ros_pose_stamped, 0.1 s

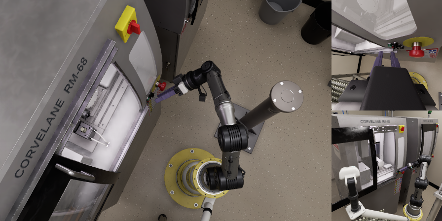R 342 -176 85, 58 56 -59, 3 -74 -67, 22. Camera 195 95 1236, 9 -20 -98, -90 -43 1
pose: {position: {x: 0.3424, y: -0.1758, z: 0.0851}, orientation: {x: -0.887, y: 0.096, z: -0.287, w: 0.349}}
gripper: {position: 0.0219}

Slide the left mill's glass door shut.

pose: {position: {x: 0.3328, y: -0.1448, z: 0.1287}, orientation: {x: -0.894, y: 0.061, z: -0.301, w: 0.325}}
gripper: {position: 0.0419}
